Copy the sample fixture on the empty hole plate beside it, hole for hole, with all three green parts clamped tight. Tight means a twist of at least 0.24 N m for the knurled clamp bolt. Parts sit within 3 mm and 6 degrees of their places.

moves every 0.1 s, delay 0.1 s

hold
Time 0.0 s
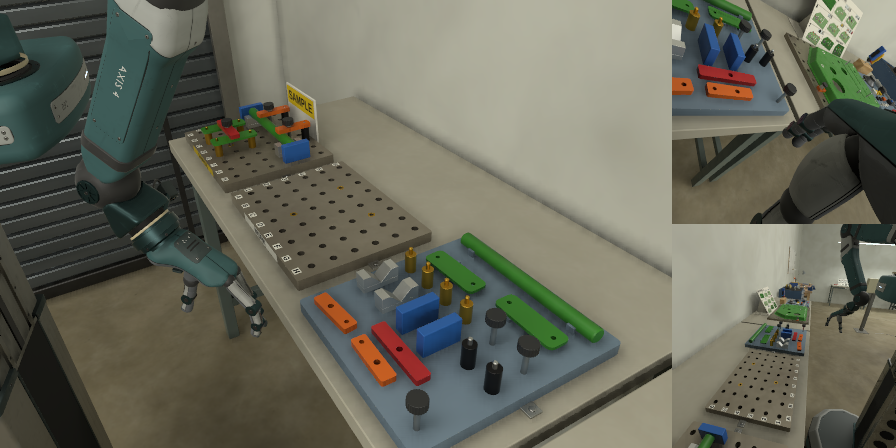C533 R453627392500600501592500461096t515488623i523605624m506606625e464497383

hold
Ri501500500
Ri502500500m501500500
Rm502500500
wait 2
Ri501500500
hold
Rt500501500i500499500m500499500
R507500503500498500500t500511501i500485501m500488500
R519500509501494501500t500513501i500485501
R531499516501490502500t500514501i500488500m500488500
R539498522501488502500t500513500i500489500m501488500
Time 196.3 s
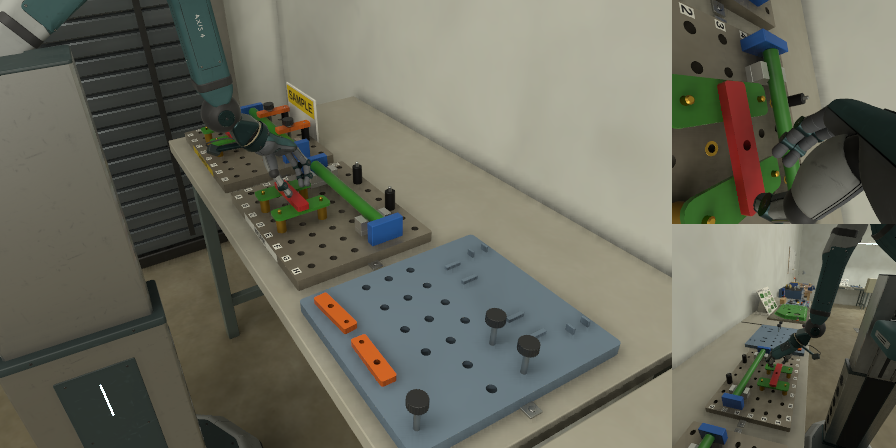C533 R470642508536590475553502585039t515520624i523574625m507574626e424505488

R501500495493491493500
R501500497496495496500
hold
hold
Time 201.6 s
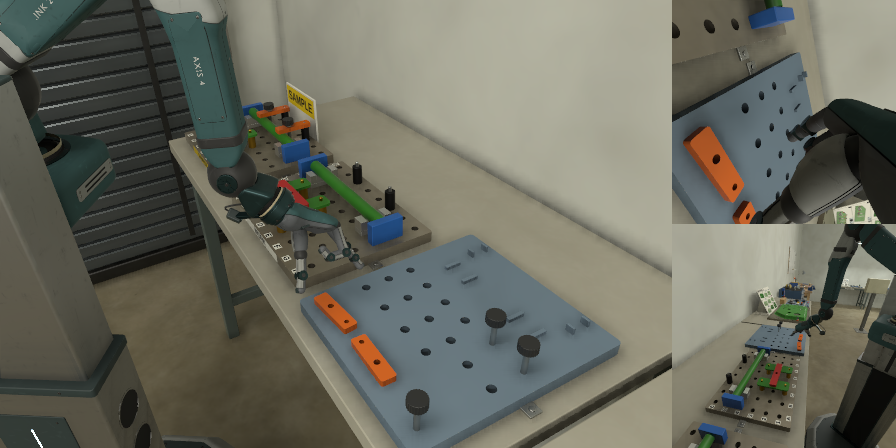C533 R490642429526585453584505555072t515487623i516606624m506544574e441506436

R500508500t500514502i499483502
R500511500t500514501i500485501
R500512501i500489500
R499514501i500489500
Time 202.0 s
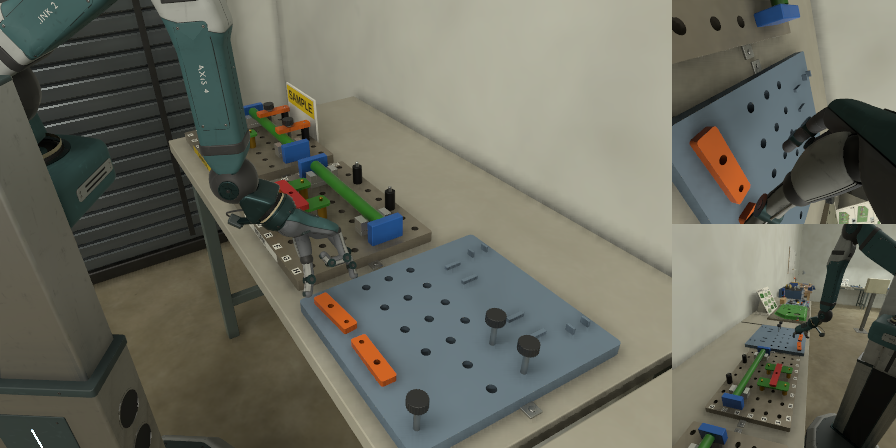C533 R490645429525585453584505554051t515501625i515588626m506544574e442509436

R500515500i500489500
R500516500t500502498i500490500
R500517501t500509500i500495500
R500516501t500511500i500497500
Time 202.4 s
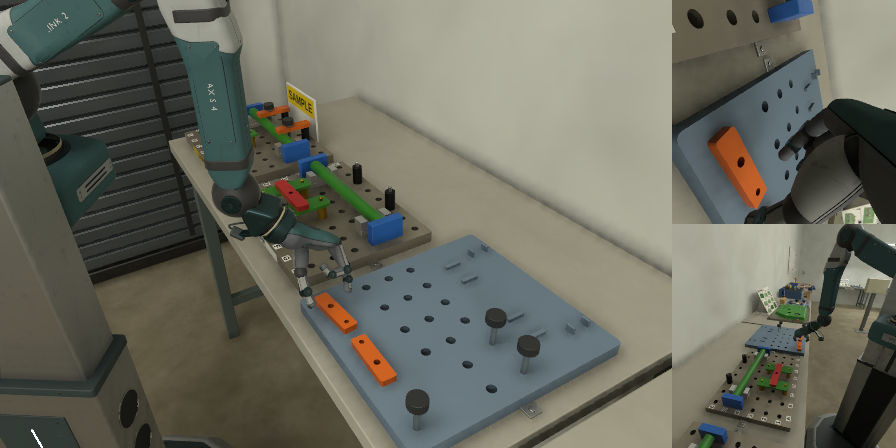C533 R490652429525585453584505555039t515506624i515576626m506544574e446515436

R500514500t500511500
R499512500t500499500i500497500
R500510500t500504499i501492498m500500499
R500508501t500501500i500499500m500500501
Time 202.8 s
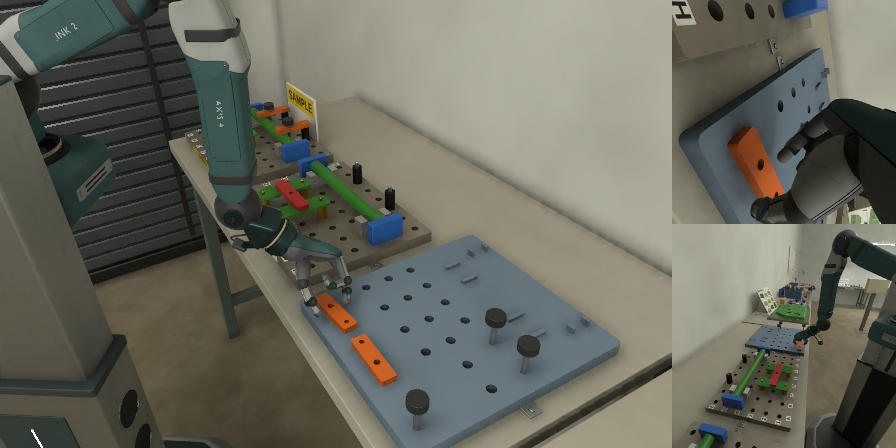C533 R490657429525585453584505555029t515514625i515573626m506544574e449521436

R500506501t500508499i500495499m500500499
R499506500t500503500i500504501m500500501
R500505500t500502500
R500503500i500504500
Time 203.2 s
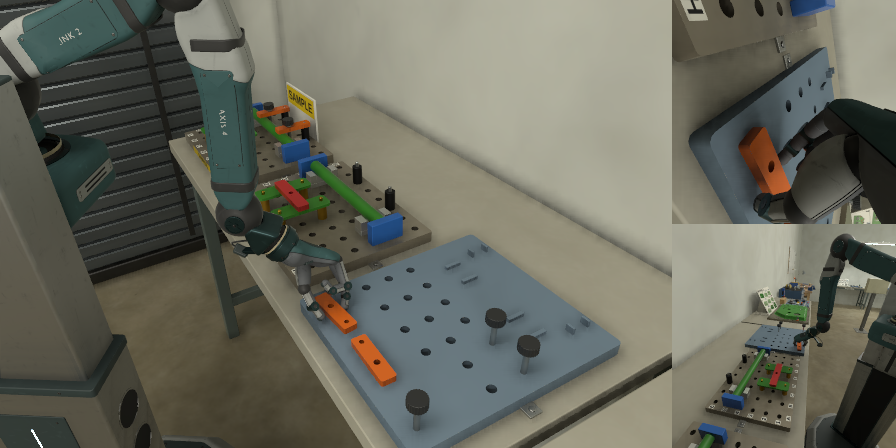C533 R490660429526585453584505555022t515520624i516571625m506543574e451524436

hold
Ri500503500
hold
Rt500505500i500498501
hold
Rt500505500i500496500
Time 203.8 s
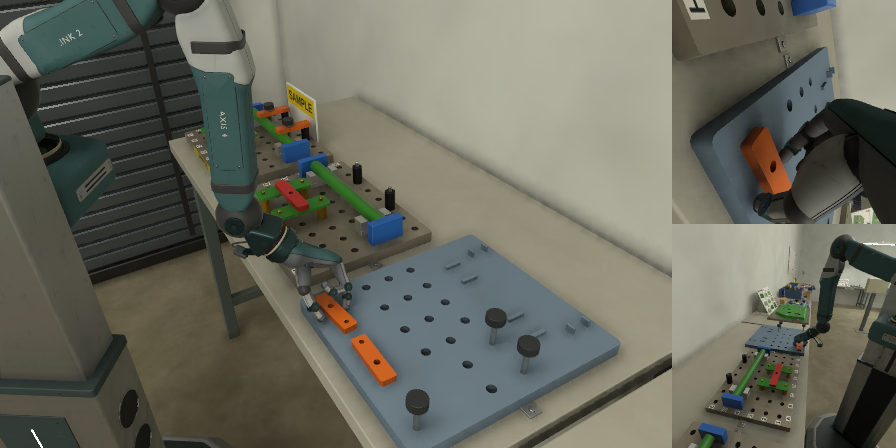C533 R490660429526584453584505555020t515522624i515571625m506543575e451524436

Rt500504500i500494500
Rt500504500
Rt499504500i500494500
Rt500499500i501493500
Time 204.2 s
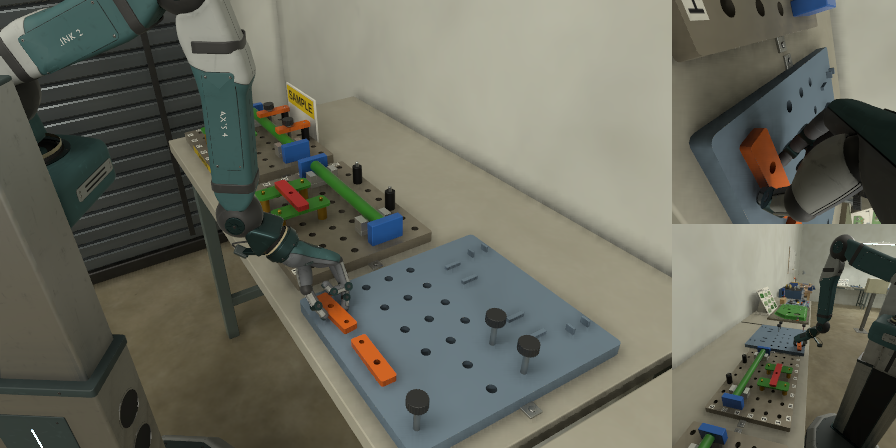C533 R490660430526584453584505555015t515526624i515568626m506543575e451524436

Rt500503499i501494498m500500499
Rt501511497i502488496m500500497
Rt502519495i503483494
Rt502519495i503483495m500500497
Ri503482495m500500497
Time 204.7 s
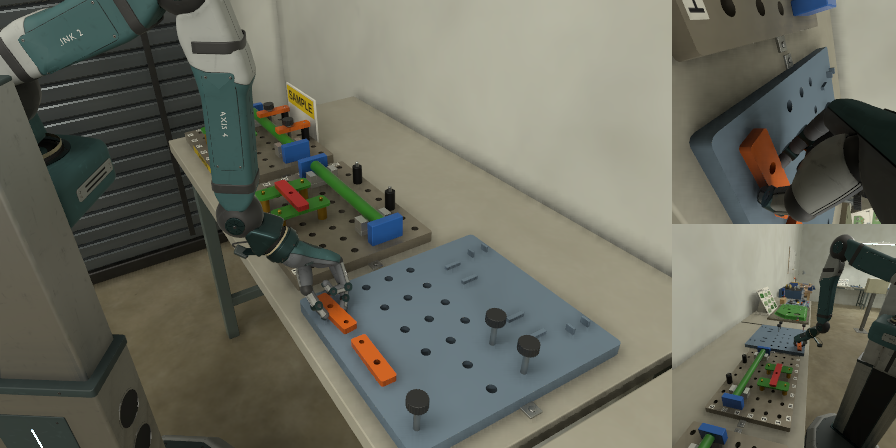C533 R490660430526585453584505555012t515528624i515565625m506544572e451524436

R500500500m500500497
R500500500i503482494m500500497
R500499500m500500497
Rt501516495i502484495m500500497
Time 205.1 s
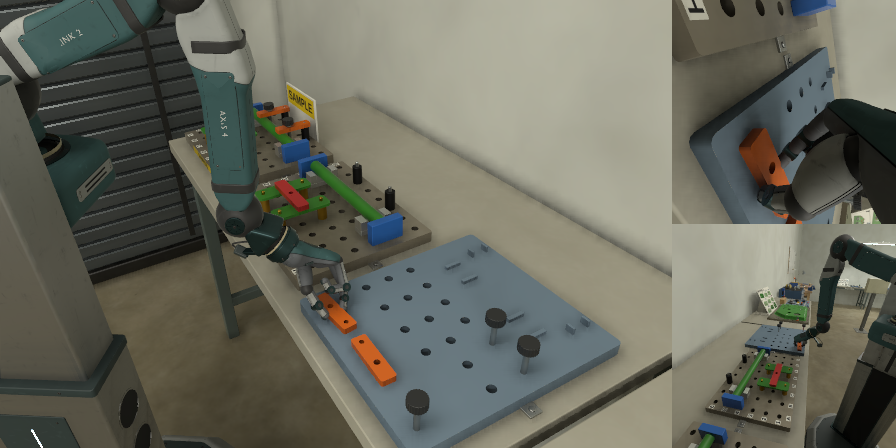C533 R490660430526585453584505555012t516528624i515565625m506544568e451524436

R500498500t500511497i501490497m500500497
R500496500t500508498i501493498m500500497
R500494500t500509498i501492498m500500497
R500492500t500511497i501489497m500501498
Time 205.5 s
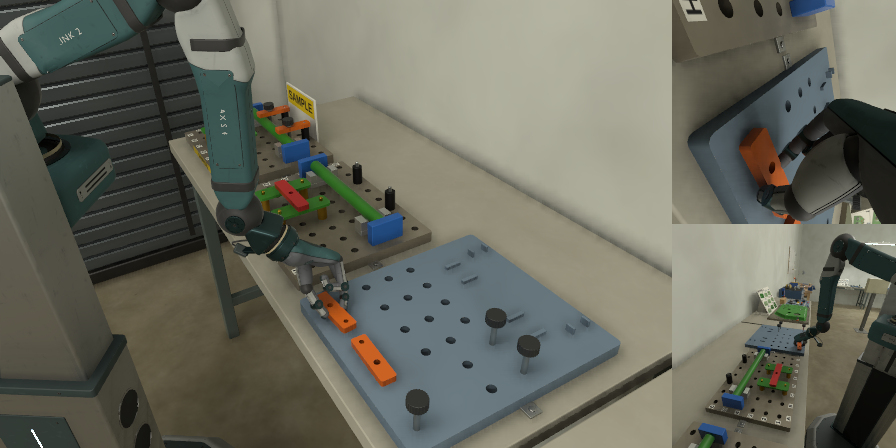C533 R490659430526585453584505555012t516527624i515566625m507544564e451524436

R500490500t501513497i502487497
R499491500t501514496i503485496
Rt501516495i503484495
Rt501518495i503482494
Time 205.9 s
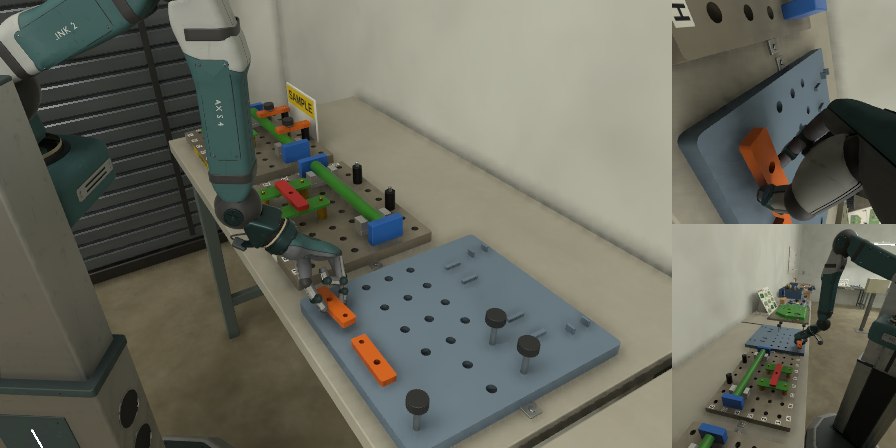C533 R490656430526585453584505555012t516528624i516566626m507545563e449520436

Ri502482494
B500500501
B500500510
B500500527
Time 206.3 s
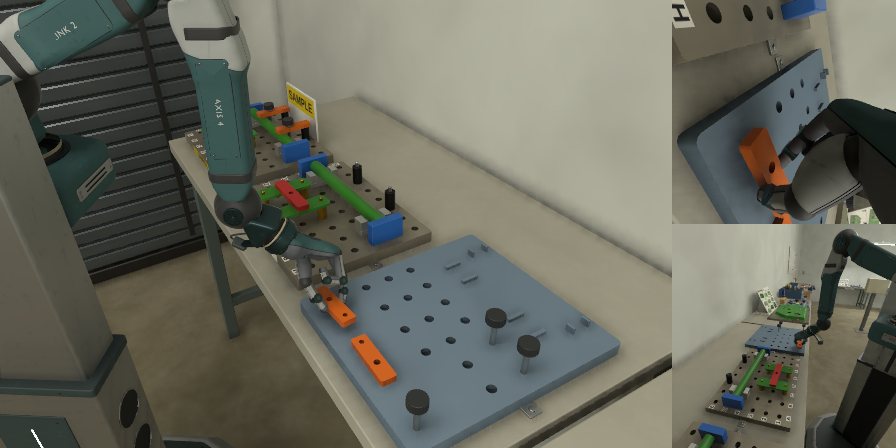C533 R490656430526585453583505555012t516528624i515565625m507545563e449520437

R500500501 B500500546
R500499501499499500500 B500500558
R500499501 B500500562
R500499500500500500500 B500500557
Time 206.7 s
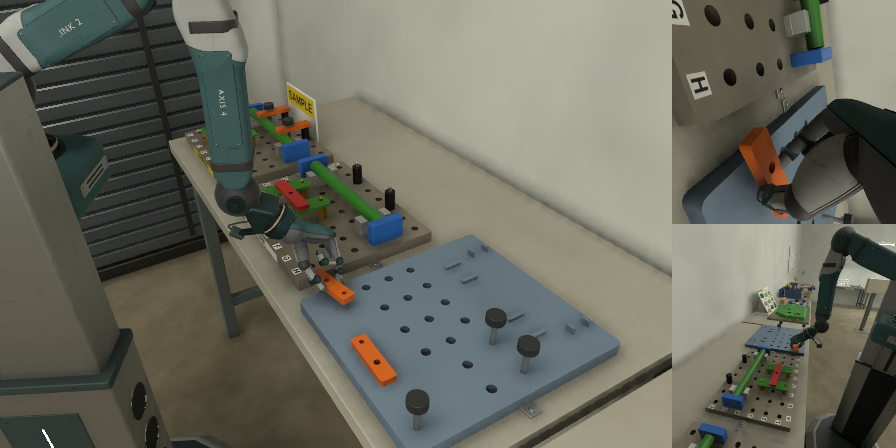C533 R488656446532584457575505566012t516528624i515565625m507545563e448520445

B500500546
B500500528
B497500513
R500499499 B488500513
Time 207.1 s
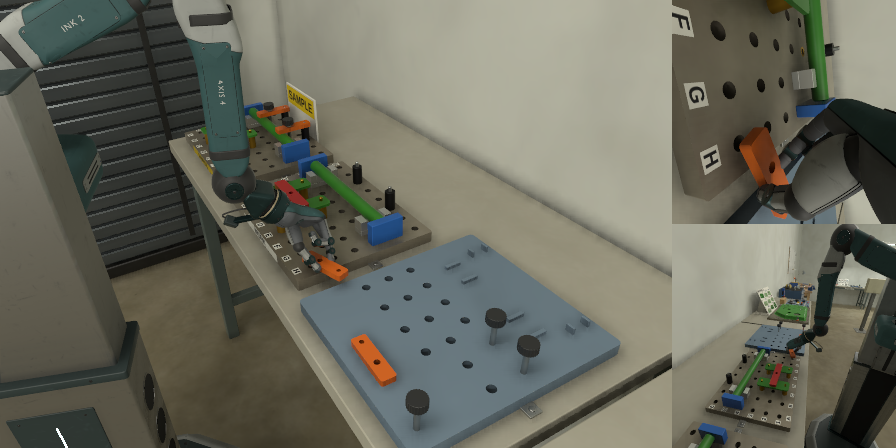C533 R485656459537584461567505574012t516528624i515565625m507545563e444520455

R500499499 B474499527
B460499543
R499499499 B449498554
B442497562
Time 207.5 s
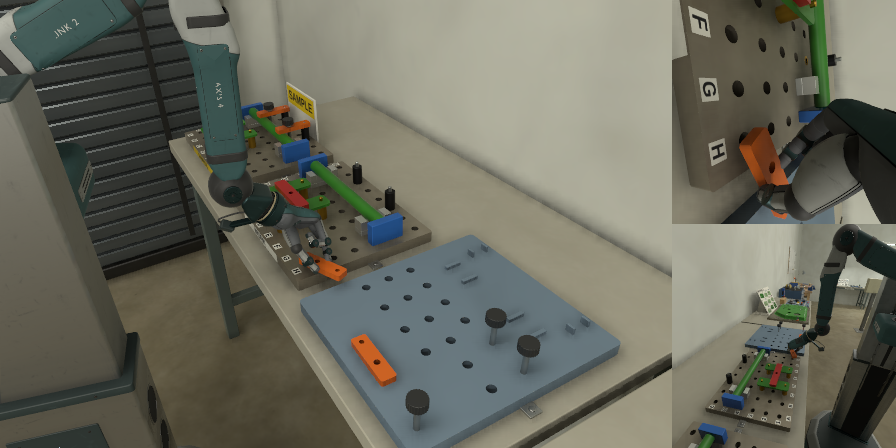C533 R484656457541584466558505582012t516528624i515565625m507545563e444520448

B439497567
B440497564
B446497559
B457498549
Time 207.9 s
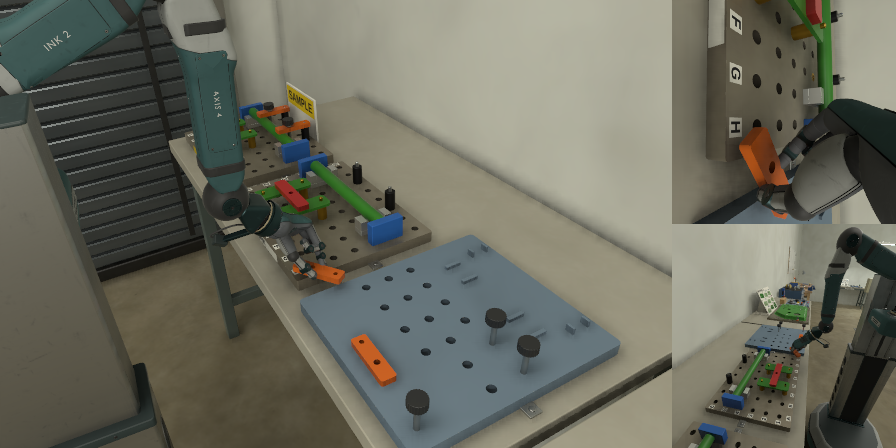C533 R482656454546585473543505590012t516528624i515565625m507545563e444520440

B470499534
B485500516
R500500501
R500500500
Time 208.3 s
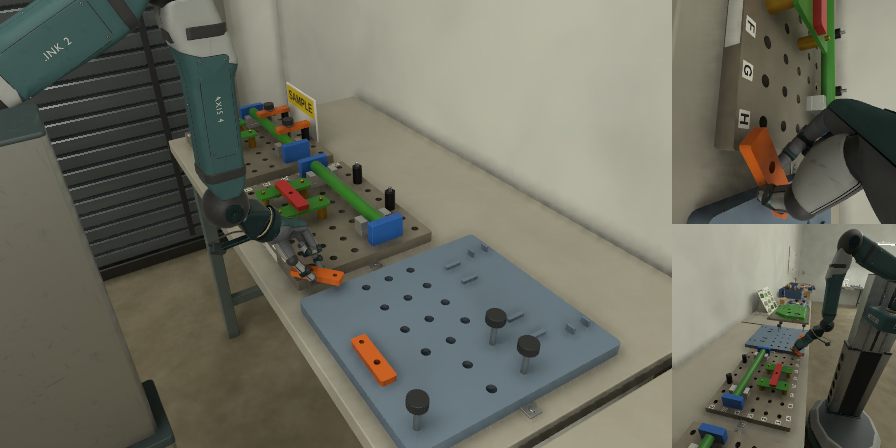C533 R481656452548585477536505593012t516528624i515565625m507545563e445520434

hold
hold
R500486500 B500500500
R500472504
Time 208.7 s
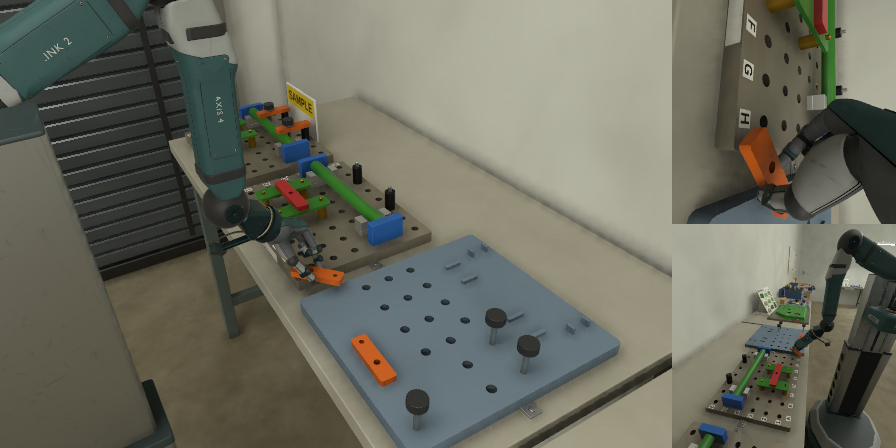C533 R481656452548584477536505593012t516528624i515565625m507545563e445520434

R501467510500498500500
R502470517500497500500
R504477527500495500500
R506484537500494500500
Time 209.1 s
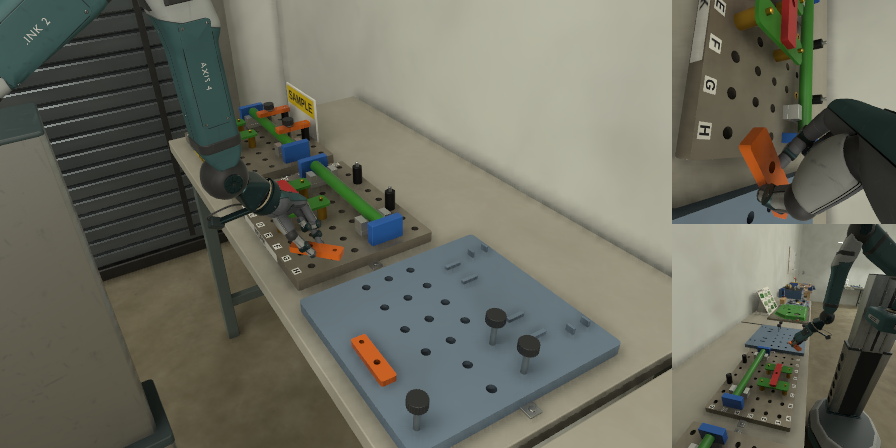C533 R482644457549585478533505594012t516528624i515565625m507545563e439510432

R507491547500492500500
R507494553500492500500
R507496556501492500500
R507496557501492500500
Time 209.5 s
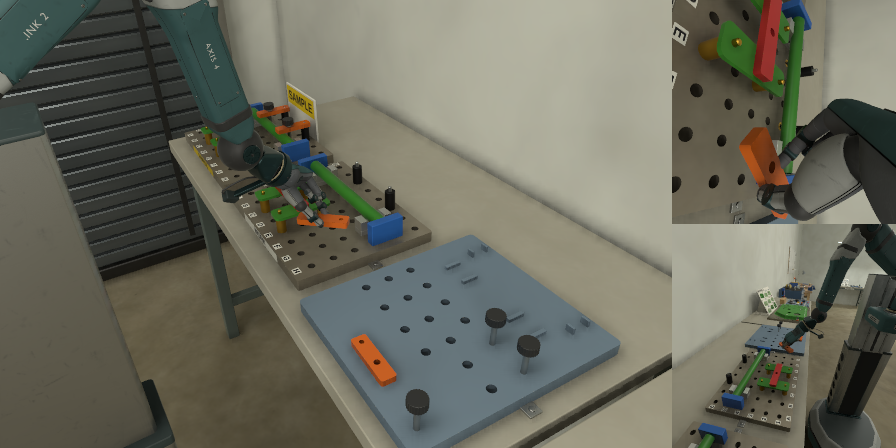C533 R486640480551584484521505598012t516528624i515565625m507545563e433509439

R506496557501493500500
R506495557501493500500
R506495557501493500500
R506495557501494500500
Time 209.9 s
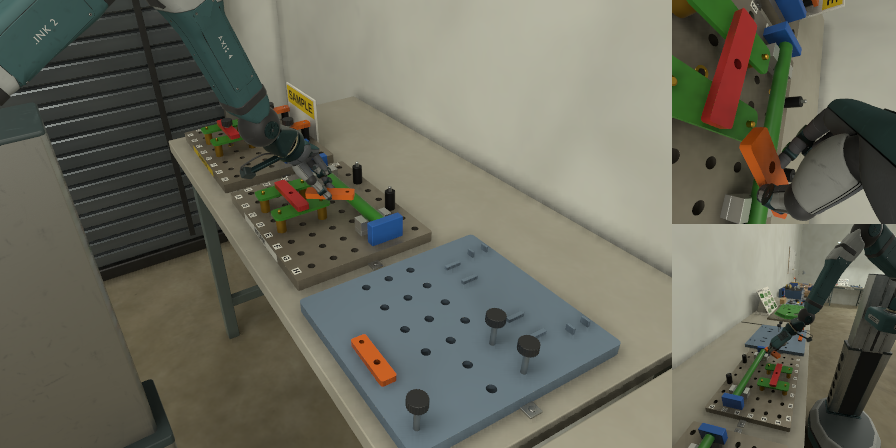C533 R489639501552585489512505599012t516528624i515565625m507545563e431513445

R506495557501494500500
R507495557501494499500
R507496557501495499500
R506496556501495500500
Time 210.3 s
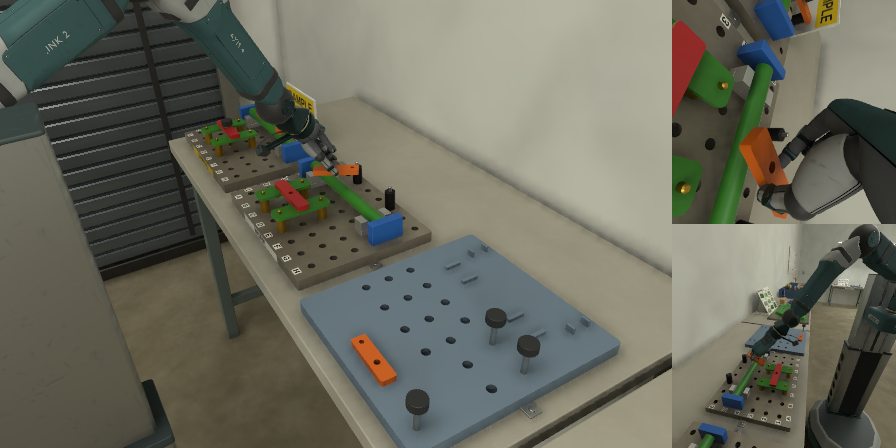C533 R492637525553584494504505600012t516528624i515565625m507545563e429522453

R505497551501496500500
R505499544501497500500
R503505533501498500500
R502512522501498499500t500518494
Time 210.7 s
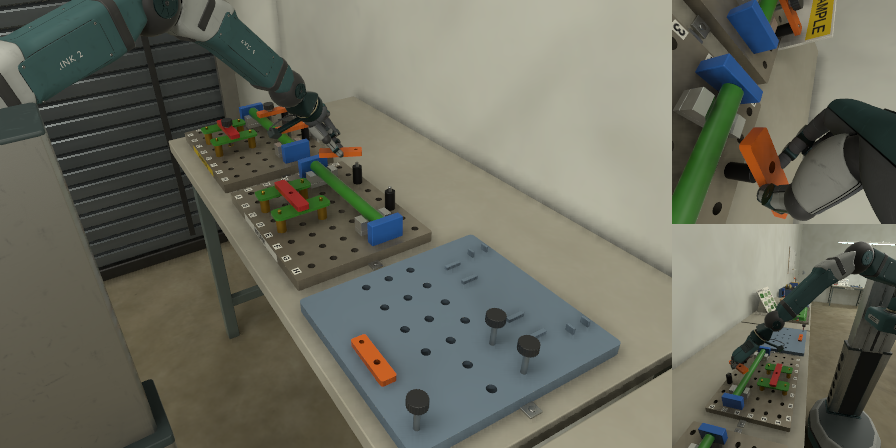C533 R495637545553585497499504600012t516528624i515565625m507545563e429535460

R501517512
R500517505
R499510502
hold
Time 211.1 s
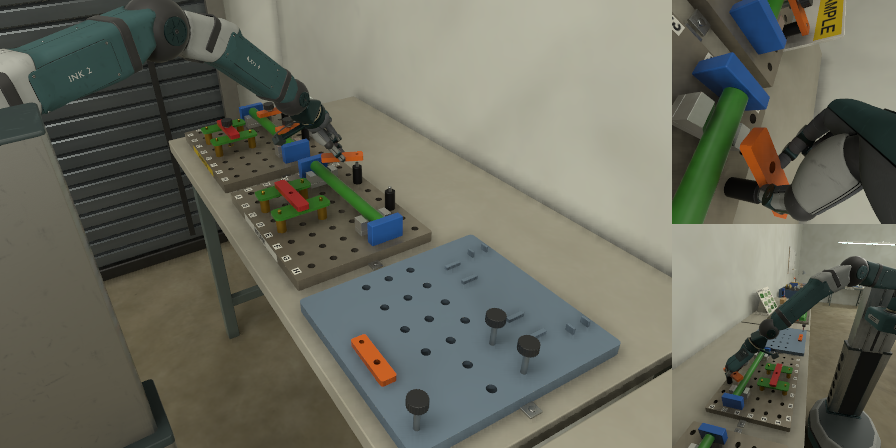C533 R495644549553584498498504600012t516528624i515565625m507545563e429545462

R499499500
hold
hold
R499500500
R499502499
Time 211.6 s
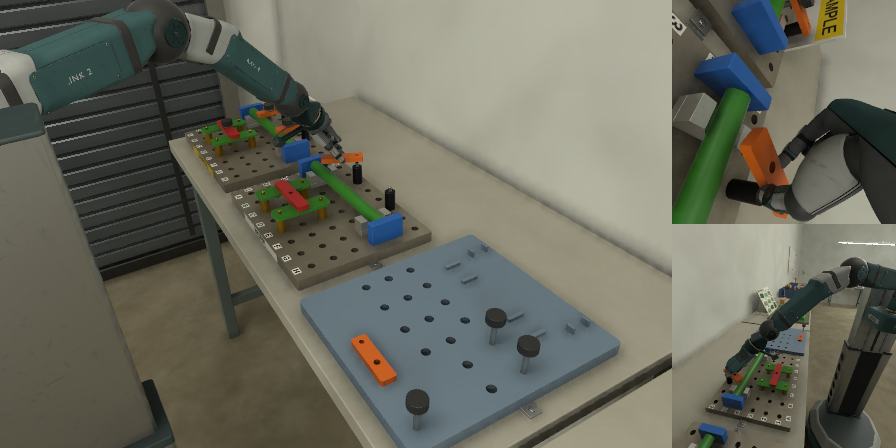C533 R495644550554584498498504600012t516528624i515565625m507545563e429546463

R499505499501500500500
R500507500
R500508500
R499508500500500500500
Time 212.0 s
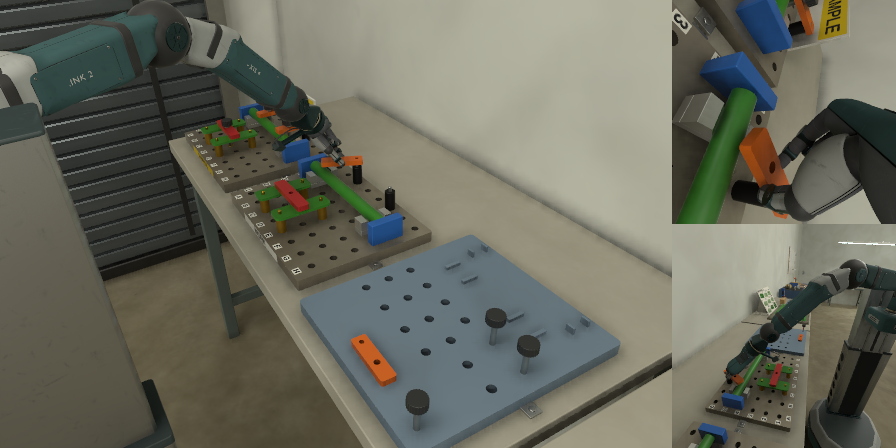C533 R495647549554584499498503600012t516528624i515565625m507545563e429548463

R499505500
R500501500
hold
hold
Rt500513496i502486496
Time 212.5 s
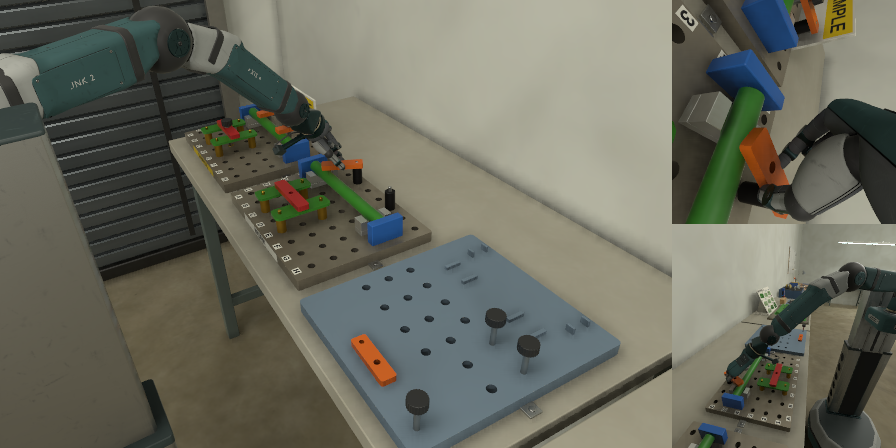C533 R495649549554584499498503600012t516528624i515565625m507545563e429550463

Rt500504499i501495499
Rt500499500i500501500
Rt500497500i500503500
Rt500496500i500505500
Rt500492500i500509500m500499505
Rt500494500i500506500m500498507
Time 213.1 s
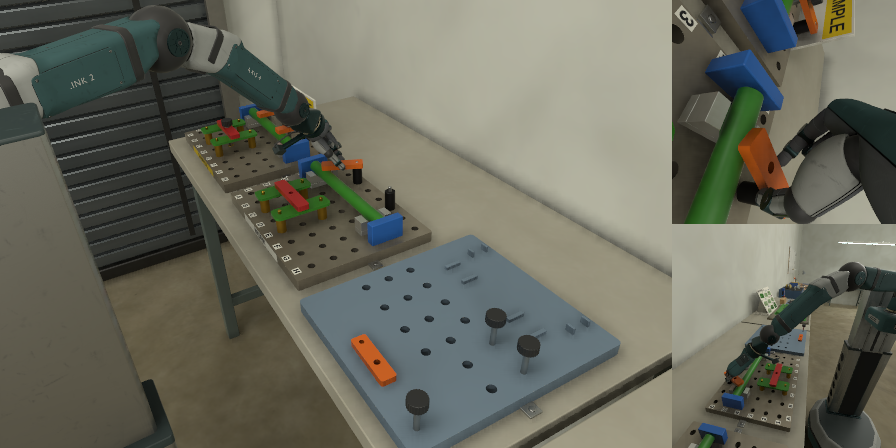C533 R495648549554584499498503600019t516524624i515570626m507545563e429550463

Rt500497500m500498507
Rm500500506
Rm500501504
R499500499m500501503
